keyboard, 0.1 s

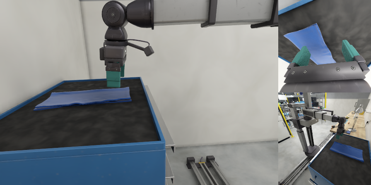R -78 100 510, -9 99 11, -3 11 -99, 94. Base. Camera 1156, -1 29 96, 100 4 0

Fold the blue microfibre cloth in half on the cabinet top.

> d27 f1 w2 k1 l1
